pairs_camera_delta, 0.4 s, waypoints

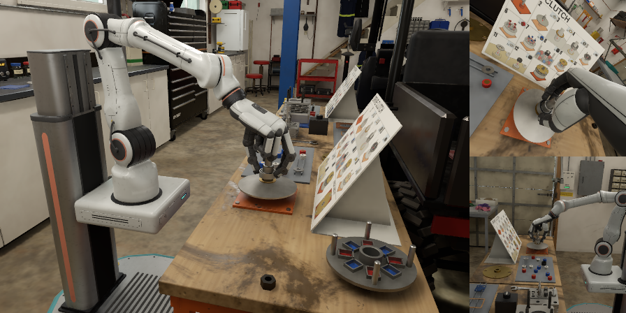R 89 31 927, 4 95 31, 93 8 -37, 37, tips 21 37 176, 33 95 178, 8 96 178, -15 61 80, -31 60 72. Base. Camera 419, 1 -94 -33

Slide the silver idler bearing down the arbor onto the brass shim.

position x=+0 y=+9 z=+3 rotation rx=+0.0 ry=+0.0 rz=+0.0 grip=-15 thumb thumb_x=+1 thumb_y=+18 thumb_z=-5 index index_x=-1 index_y=-9 index_z=-2 middle middle_x=+0 middle_y=-9 middle_z=-3 ring ring_x=+0 ring_y=+0 ring_z=+0 little little_x=+1 little_y=-1 little_z=+0 | base forward=+0 left=+0 turn_left=+0.0
